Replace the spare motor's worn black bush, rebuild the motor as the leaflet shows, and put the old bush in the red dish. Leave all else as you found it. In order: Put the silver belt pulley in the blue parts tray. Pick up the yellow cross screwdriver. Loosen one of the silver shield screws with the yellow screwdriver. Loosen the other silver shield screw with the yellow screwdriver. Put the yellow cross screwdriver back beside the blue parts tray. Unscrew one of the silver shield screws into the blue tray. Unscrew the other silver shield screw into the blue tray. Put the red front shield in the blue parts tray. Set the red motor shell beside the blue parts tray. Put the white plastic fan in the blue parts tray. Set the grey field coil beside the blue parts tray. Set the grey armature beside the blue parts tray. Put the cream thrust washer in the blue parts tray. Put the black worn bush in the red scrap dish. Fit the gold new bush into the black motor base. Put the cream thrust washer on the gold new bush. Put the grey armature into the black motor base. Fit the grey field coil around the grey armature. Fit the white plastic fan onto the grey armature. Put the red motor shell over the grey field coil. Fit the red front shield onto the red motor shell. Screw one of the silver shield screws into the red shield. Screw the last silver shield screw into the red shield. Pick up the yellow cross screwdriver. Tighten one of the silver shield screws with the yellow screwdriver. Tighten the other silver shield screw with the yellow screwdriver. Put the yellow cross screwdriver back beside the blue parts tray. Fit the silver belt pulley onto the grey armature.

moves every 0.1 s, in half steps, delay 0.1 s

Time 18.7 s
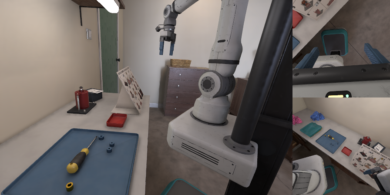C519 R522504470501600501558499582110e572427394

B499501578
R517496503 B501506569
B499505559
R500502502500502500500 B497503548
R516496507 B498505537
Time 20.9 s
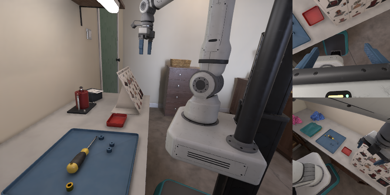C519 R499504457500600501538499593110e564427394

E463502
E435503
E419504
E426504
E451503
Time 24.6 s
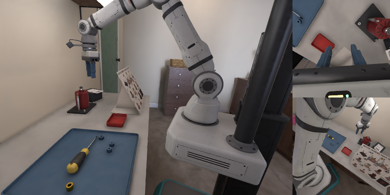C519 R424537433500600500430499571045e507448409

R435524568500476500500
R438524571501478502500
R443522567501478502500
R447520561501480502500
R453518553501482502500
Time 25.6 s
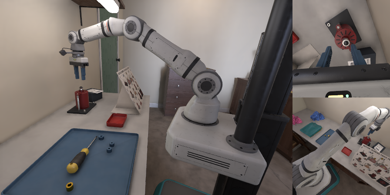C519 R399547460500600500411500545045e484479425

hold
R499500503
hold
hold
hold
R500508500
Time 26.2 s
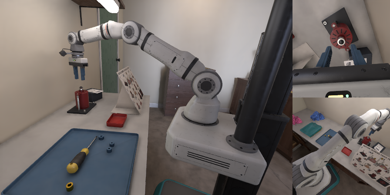C519 R398547462499600500410499543045e483480426

R501520502
R499534504
R499540504
R501544502
R500542500
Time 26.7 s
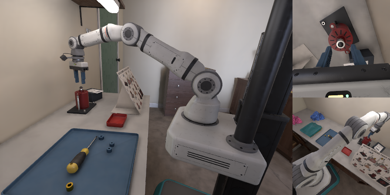C519 R397555462499600500410499543045e483482426

R500536500
R500532500
R502526499
R502518499
R500508500
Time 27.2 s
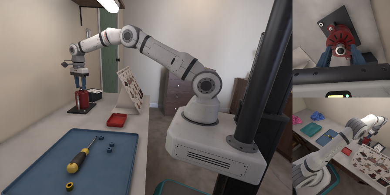C519 R398563462499600500410499543045e482484427

R500502500
hold
hold
R502500499500500500460
R502500499500500500460
R502498499500500500460
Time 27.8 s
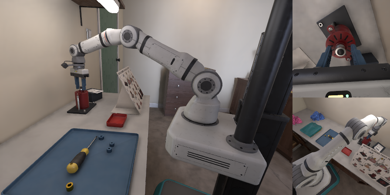C519 R398564462499600500410499543038e482484427

R502498499500500500467
hold
hold
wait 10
R500496500
R500494500
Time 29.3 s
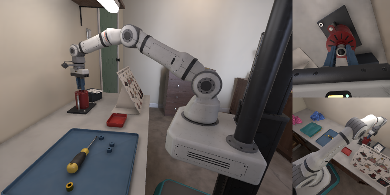C519 R398563462499600500410499543023e482484427

R500490500
R500488500
R500488500
R502484499
R502480499
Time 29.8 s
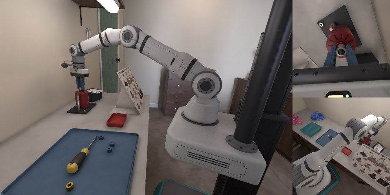C519 R398562462499600500410499543023e482483427

R500486500
R498482501
R500478500
R502476499
R500476500
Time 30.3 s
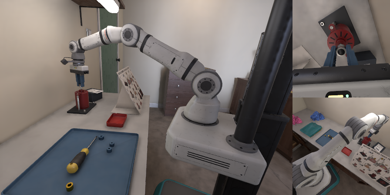C519 R398557462499600500410499543023e483482427

R500478500
R500482500
hold
hold
hold
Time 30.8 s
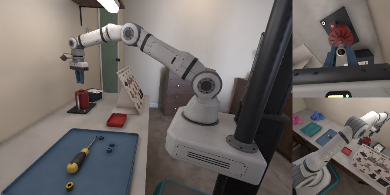C519 R398553462499600500410499543023e483481426

hold
R507500489
R514500478
R523498464500498500500
R533496455
R541498441500496500500
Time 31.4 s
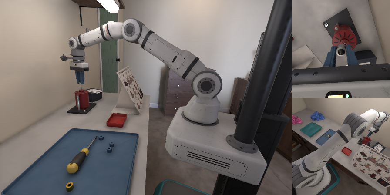C519 R401553457499600500410499543023e487473423

R546498431500496500500
R547498424500496500500
R549498423499496498500
R552500420499496498500
R555504421499496498500
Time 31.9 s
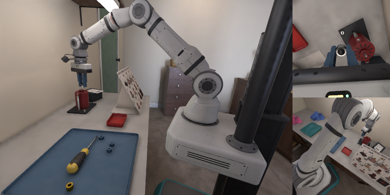C519 R412553439499600500408499540023e496458413

R557506422500496500500
R559510426500496500500
R562514429500496500500
R565518432497496499500
R567520436497496499500
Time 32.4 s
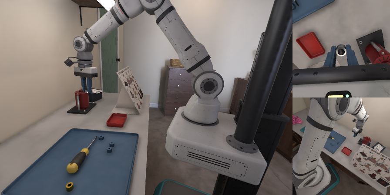C519 R427556420499600501407499536023e506447403

R568524440499496498500
R570526446500496500500
R571530449500496500500
R573530449
R574530446499496498500
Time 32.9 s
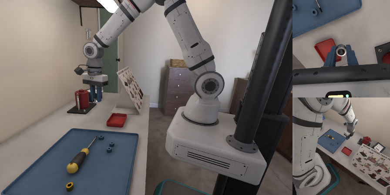C519 R445563406499600500406499533023e515441397

R574530446
R573530449500496500500
R571530449500496500500
R572532447
R572530445499496498500
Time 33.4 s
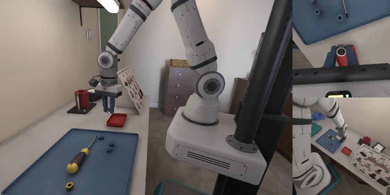C519 R464571393499600501405499530023e521438391

R570526446
R564524452498496501500
R556526459
R544530470500498500500
R534536477499498498500
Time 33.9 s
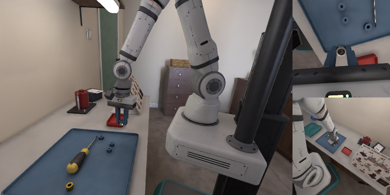C519 R480578381499600500404499528023e523437386

R521540486
R512544492
R505542496
R502538499
R500530500
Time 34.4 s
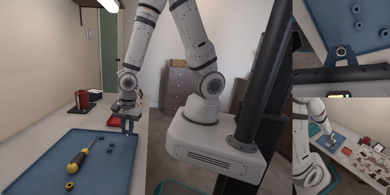C519 R484589378499600500404500527023e514442383

R500522500
hold
hold
hold
R500500500
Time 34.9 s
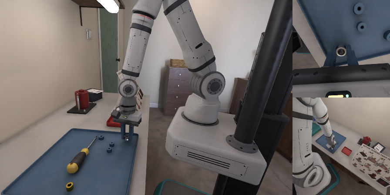C519 R484592378499600500404499527023e511444382

hold
hold
R500504500
R500506500
R500506500
R500504500
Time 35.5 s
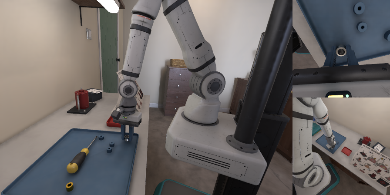C519 R484593378499600500404499527023e510445382

R500506500
R500506500
R500506500
R500506500
hold
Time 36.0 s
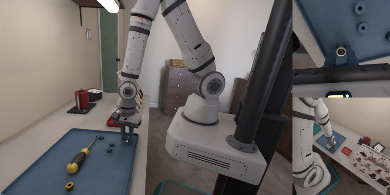C519 R484595378499600500404500527023e508446382

R500504500
R500504500
R500506500
R500500500
hold
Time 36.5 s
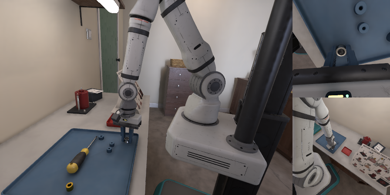C519 R484596378499600500404499527023e507446382

hold
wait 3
R500500500500500500517
hold
hold
hold
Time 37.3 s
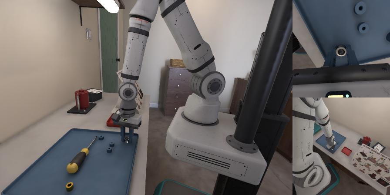C519 R484596378499600500404499527032e507446382

hold
hold
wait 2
R500488500500500500516
R500476500
R501458502
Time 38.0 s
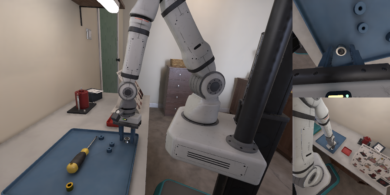C519 R484593378499600500404499527041e510445382

R500446500502500499500
R490440491508498499500
R480446479514498497500
R466464470524496496500
R458482464532494493500
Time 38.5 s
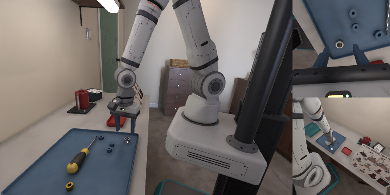C519 R480581375501600509403498525056e520439380

R453494457536492494500
R452498455538492493500
R454498455536494494500
R452498455536494494500
R451498456537494496500
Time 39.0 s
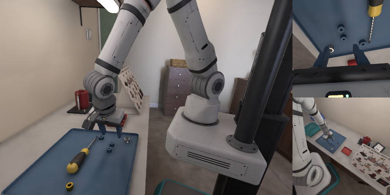C519 R468579364505591540402497519056e511448364

R451498456537492496500
R450498454536492494500
R451496456536492494500
R454496459534494494500
R456496460532494495500
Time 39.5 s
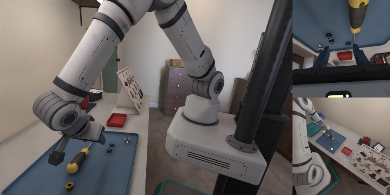C519 R456578353506574567401497512056e502464347

R462496465530494496500
R468496469526494495500
R474496475520496497500
R478496480516496498500
R484498484512498498500
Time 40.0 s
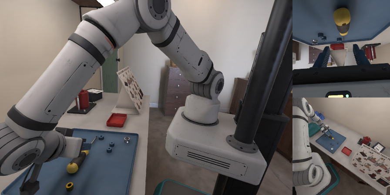C519 R448577345505558581400499507056e497478338

R490498489510498499500
hold
hold
hold
R500500500
R500504500
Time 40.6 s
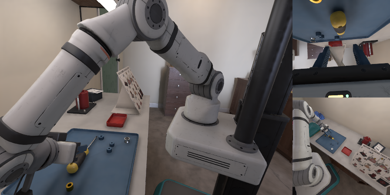C519 R446576343505554584400499506056e496481336

R500508500
R500512500
R500512500
R501512502
R501512502
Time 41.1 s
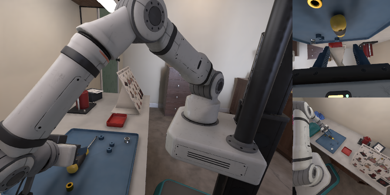C519 R446579343505554584400499506056e495483336

R500514500
R500514500
R500512500
R500510500
R500512500
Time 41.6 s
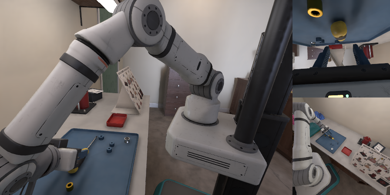C519 R446582344505554584400499506056e495485335

R500512500
R500512500
R500512500
R500512500
R501510502
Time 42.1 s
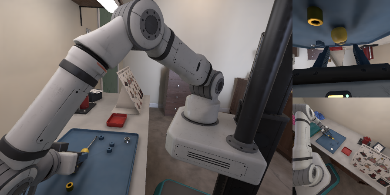C519 R446585344505554584400499506056e494488334

R501510502
R501512502
R498512501
R498512501
R500512500
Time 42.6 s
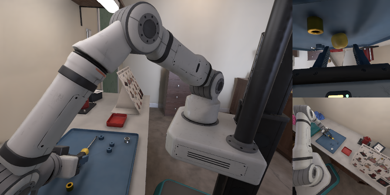C519 R446588344505554584400499506056e493490334

R500512500
R500510500
R500510500
R502512499
R502512499
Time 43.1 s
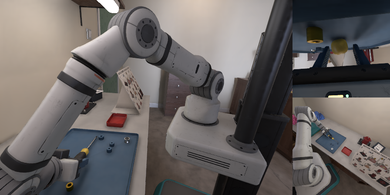C519 R446591344505554584400499506056e492492334

R500508500
hold
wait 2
R500500500500500500460
R500500500500500500460
R500500500500500500460
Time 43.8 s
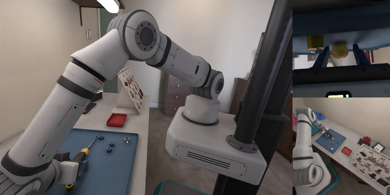C519 R446593344505554584400499506055e492493333

hold
R500498500500500500460
R500498500500500500463
hold
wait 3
R503488501
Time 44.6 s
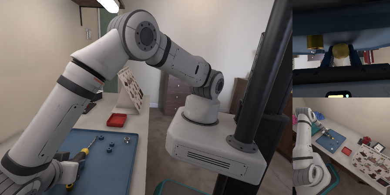C519 R446592344505555584400499506033e492492333

R503474501
R503456501
R501446502497500499500
R503446501487500500500
R505450502475500502500
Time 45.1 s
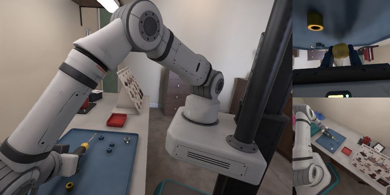C519 R446584344505556583400500506033e495483336

R506452504467500503500
R505450507463500503500
R504450511463500503500
R507450513463500503500
R505452515465502502500
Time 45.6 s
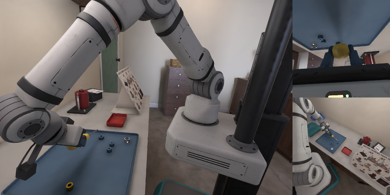C519 R448572346503578562400499506033e503462349

R506454517465500502500
R505458521465500502500
R507458525463500503500
R506460528462500501500
R506460530464500500500
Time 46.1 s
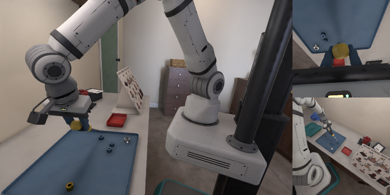C519 R449561351501594534400499507033e513446366

R507464532465500502500
R508466535465500502500
R510468539463500503500
R510468541463500503500
R509472543465500502500
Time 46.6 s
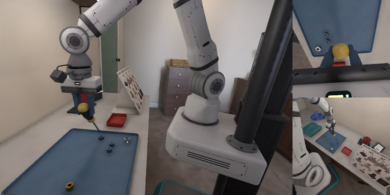C519 R451553360500600502400500507033e523437381

R509476543465500502500
R509482543465500502500
R509484543465500502500
R509488543467500503500
R508490540467500503500
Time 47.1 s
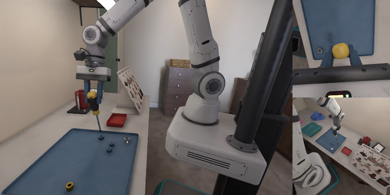C519 R453548370498596471400500507033e528434391

R506492536471500502500
R505494532475500502500
R504504524484500502500
R504514518490500501500
R503518508494500500500
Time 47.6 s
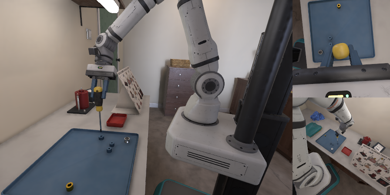C519 R454547378496587451400499507033e527435398

R501518504
R500510500
hold
hold
hold
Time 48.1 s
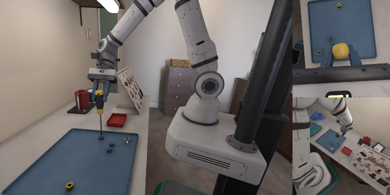C519 R455551379496586449400499507033e525436398

R500500500
R497504503
R495506504
R495506504
R499506503
R501506502
R503508501
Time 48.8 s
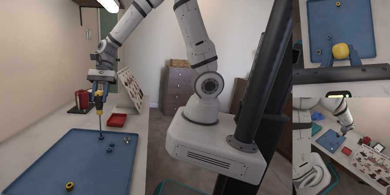C519 R454552380496586449400499507033e523437399

R500508500
R500508500
R500508500
R500508500
R500508500
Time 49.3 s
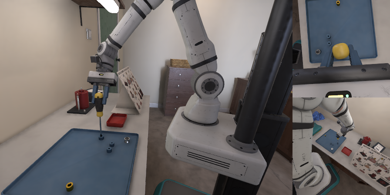C519 R454554380496586449400499507033e522437399

hold
R500502500
hold
hold
R500498500500500500508
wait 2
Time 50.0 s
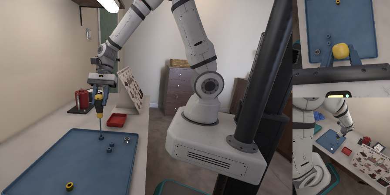C519 R454555380496586449400499507033e521438399

R500500500
R500500500504500499500
R500500500508500499500
R502500499513500500500
R503502501517500500508
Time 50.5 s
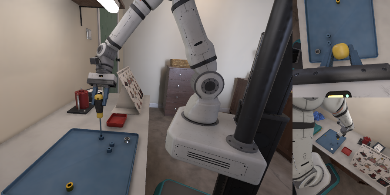C519 R454555380496588452400500507033e522437398

R501502502519500500500
R499500503519500500500
R499498503519500500500
R499498503519500500500
R500500500519500500500
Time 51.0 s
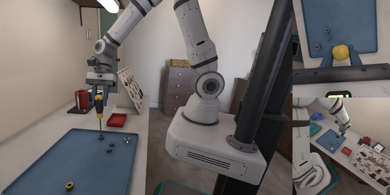C519 R454556380497594466400500507034e524436395

R500502500517500500500
R501500502517500500500
R501500502517500500500
R501498502519500500500
R498498501519500500500
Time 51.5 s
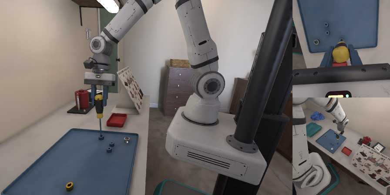C519 R454556380498598480400499507034e525436392

R499498503517500500500
R499498503517500500500
R501498502517500500500
R500498500515500499500
R500500500513500500508
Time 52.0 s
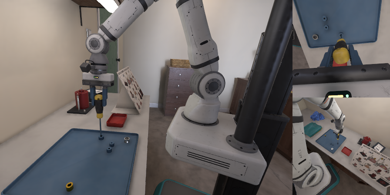C519 R454556381499600495400499507034e525436389

hold
R498498501504500501500
R498498501
hold
hold
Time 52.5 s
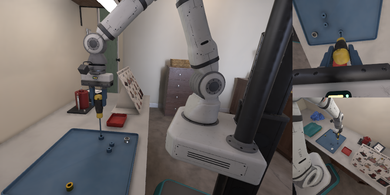C519 R454555381499600500400499507034e525436388

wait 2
R500506500
R500512500
R501516502
R501516502
R501522502500500500509
